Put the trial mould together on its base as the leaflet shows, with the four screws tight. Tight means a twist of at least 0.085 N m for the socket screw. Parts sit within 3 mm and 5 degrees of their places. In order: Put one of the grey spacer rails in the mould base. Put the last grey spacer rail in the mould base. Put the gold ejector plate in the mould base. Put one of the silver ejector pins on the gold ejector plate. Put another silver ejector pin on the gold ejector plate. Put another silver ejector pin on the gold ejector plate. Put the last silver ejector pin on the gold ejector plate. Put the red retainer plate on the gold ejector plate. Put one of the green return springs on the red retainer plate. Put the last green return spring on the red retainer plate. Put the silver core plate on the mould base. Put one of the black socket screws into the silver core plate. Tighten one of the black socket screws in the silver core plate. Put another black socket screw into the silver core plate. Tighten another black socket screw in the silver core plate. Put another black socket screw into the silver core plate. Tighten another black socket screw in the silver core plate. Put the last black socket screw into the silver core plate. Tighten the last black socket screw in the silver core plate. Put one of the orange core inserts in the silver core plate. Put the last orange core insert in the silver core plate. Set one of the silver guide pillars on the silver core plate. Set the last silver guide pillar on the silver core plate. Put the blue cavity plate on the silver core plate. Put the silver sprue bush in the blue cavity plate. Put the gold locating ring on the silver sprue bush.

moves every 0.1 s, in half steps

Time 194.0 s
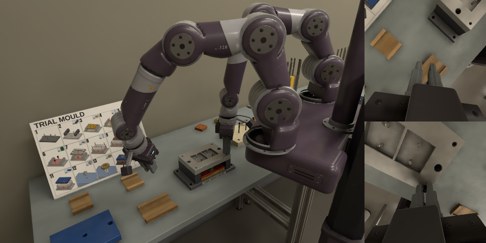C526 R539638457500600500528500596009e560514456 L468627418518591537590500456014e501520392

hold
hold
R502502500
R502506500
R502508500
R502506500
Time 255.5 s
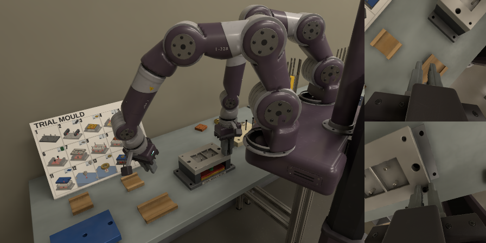C526 R539641457500600500587500549014e558516456 L468627418518591537590500456014e502521392

R502500500500394500500
R502500500500392500500
R502498500500392500500
R502498500500392500500
R504498501500392500500
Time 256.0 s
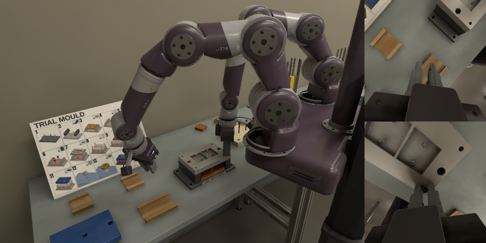C526 R539641457500600500507500600014e557516457 L468627418518591537590500456014e501521392

R504498501500392500500
R502498500500392500500
R502500500500424500500
R504500501500464500500
hold
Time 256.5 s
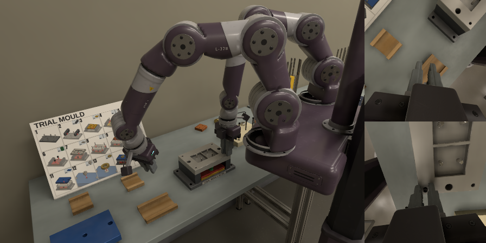C526 R539641457500600500438500578014e557516457 L468627418518591537590500456014e501521392

hold
R502498498500502502486
hold
R502498500500500500500
hold
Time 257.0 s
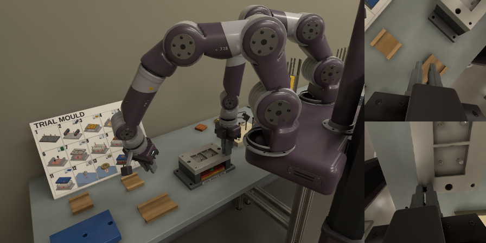C526 R539641457500600500438500578009e557516457 L468627418518591537590500456014e501521392

R502498498500502500500
R502498498500532500500
R502498498500574500500
R504498499500602500500
R504500501500608500500
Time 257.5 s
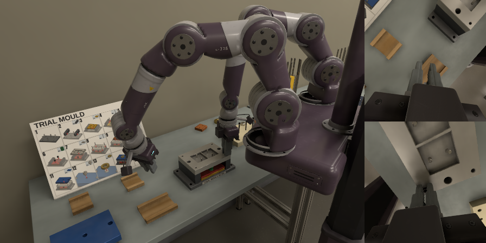C526 R539641457500600500478500597009e557516456 L468627418518591537590500456014e501521392

R504500501498578500500
R502500500500538500500
R502500500500510500500
hold
hold
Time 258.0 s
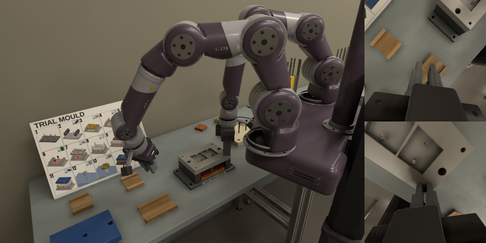C526 R539641457500600500513500599009e557516457 L468627418518591537590500456014e501521392

R502498500500544500500
R502498500500580500500
R502498500500562500500
R504498501500524502500
hold
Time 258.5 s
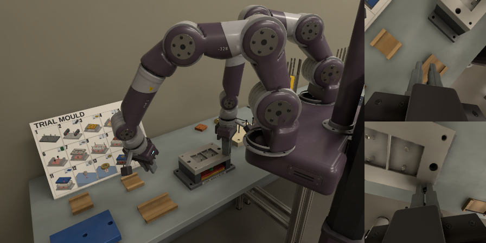C526 R539641457500600499550501586008e557516457 L468627418518591537590500456014e501521392

hold
R504498501500510498500
R504498501500520498500
R504498501500516500500
hold
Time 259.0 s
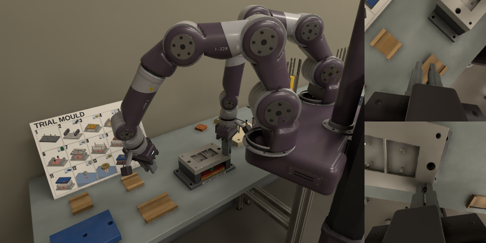C526 R539641457500600499558500581008e557516457 L468627418518591537590500456014e501521392

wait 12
R504494501
R504492501
R504490501
hold
hold
R504486501
R504484501
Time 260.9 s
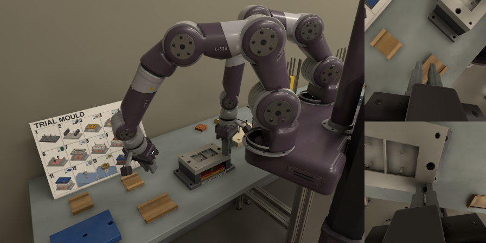C526 R539641457500600499559500581008e557516457 L468627418518591537590500456014e502521392

hold
hold
R502492500
R502498502
R502500502
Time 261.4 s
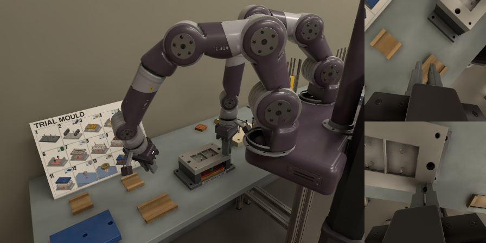C526 R539641457500600499559500581008e557516457 L468627418518591537590500456014e502520392

hold
hold
R502500502500534500500
R502500502500566500500
R502500502500582500500
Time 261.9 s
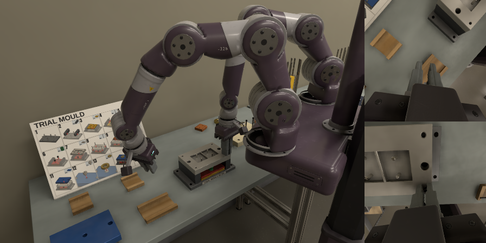C526 R539641457500600499580500560009e557516457 L468627418518591537590500456014e501521392

R504500501502584500500
R504500501502578500500
R504500499500568500500
R504500499500552500500
R504500501500536500500
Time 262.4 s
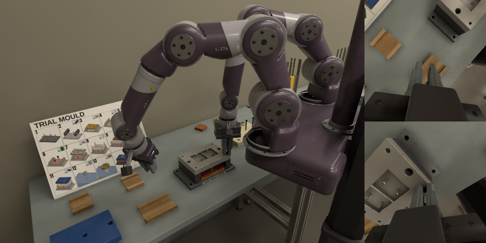C526 R539641457500600500600500504009e557516457 L468627418518591537590500456014e501521392

R504500501500522500500
R504500501500514500500
R504500499500508500500
hold
hold
hold
